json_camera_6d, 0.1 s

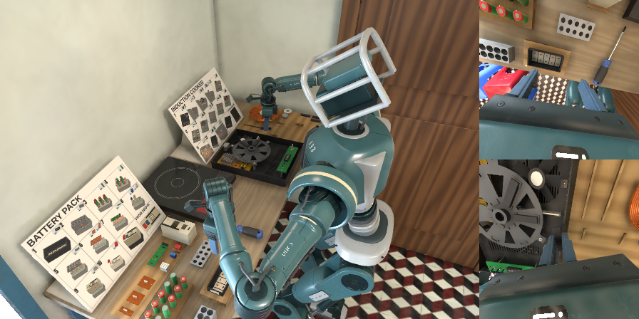R 123 -150 1686, -1 80 60, 8 -59 80, 13. L -54 240 1104, 4 77 64, 40 -60 69, 80. Base. Camera 1856, -4 -77 -64
{"right": {"position": [0.123, -0.150, 1.686], "rotation": [-0.996, -0.060, 0.061, 0.084, -0.595, 0.799], "gripper": 0.013}, "left": {"position": [-0.054, 0.240, 1.104], "rotation": [-0.915, -0.227, 0.335, 0.402, -0.600, 0.691], "gripper": 0.080}, "base": [0.000, 0.000, 0.000]}

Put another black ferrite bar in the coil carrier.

{"right": {"position": [0.082, -0.123, 1.658], "rotation": [-1.000, -0.031, -0.005, 0.014, -0.583, 0.812], "gripper": 0.000}, "left": {"position": [-0.053, 0.240, 1.104], "rotation": [-0.915, -0.227, 0.335, 0.402, -0.601, 0.691], "gripper": 0.080}, "base": [0.000, 0.000, 0.000]}
